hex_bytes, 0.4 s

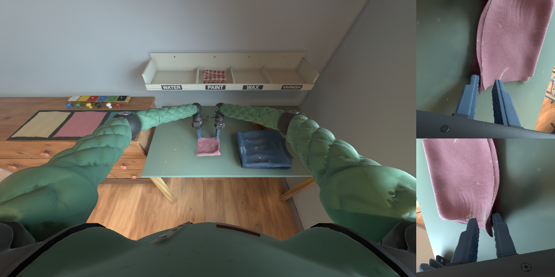R 67 824 646, -11 79 -60, -10 59 80, 20. L -64 828 651, 10 79 -60, -9 -59 -80, 20. Base. Head 0 52. Camera 1620, 0 79 61, 100 0 0

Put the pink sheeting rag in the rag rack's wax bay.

8068D172E7908047F8C2E80771973287B7F1806C30800800800800800
